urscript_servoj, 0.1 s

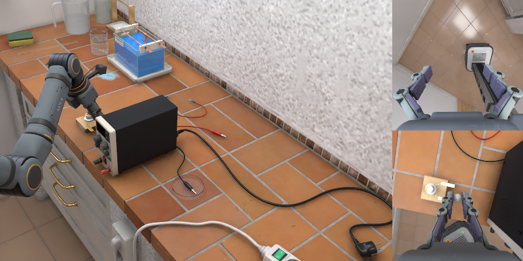R joints 34 12 83 -2 -96 29, 639 -342 76, 34 -23 -91, -56 -83 0, 18. L joints -2 134 119 129 -69 22, 402 338 267, 0 0 -100, 0 -100 0, 106. Torso joints 729. Camera -479 -742 908, 80 7 -60, 13 -99 5
servoj([0.5967, 0.2023, 1.4405, -0.0324, -1.6747, 0.4976]) # right
rq_move(212) # right
servoj([-0.0302, 2.3347, 2.0782, 2.2550, -1.2007, 0.3865]) # left
rq_move(0) # left
set_torso([0.729])

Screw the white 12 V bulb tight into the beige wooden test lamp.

servoj([0.6394, 0.1924, 1.4069, 0.0314, -1.6510, 0.3129]) # right
rq_move(219) # right
